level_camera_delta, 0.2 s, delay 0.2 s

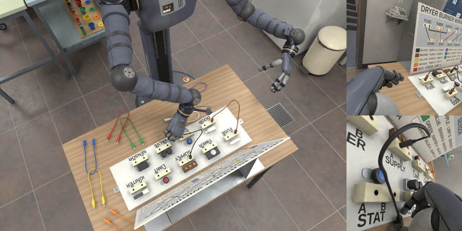R -58 1113 477, -49 87 7, -15 -1 -99, 9, tips 15 30 124, 15 64 125, 6 43 74, -10 40 66, -21 39 60. L 380 991 691, -76 59 -27, -27 9 96, 96, tips 15 12 123, 21 -106 124, 4 -106 125, -13 -107 122, -28 -104 102. Camera 1131, -4 89 46, 100 4 0

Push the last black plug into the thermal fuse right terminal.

R500504500501500500492t500506500i501494500m500500500r500500500l500500500 L500501499500500500500
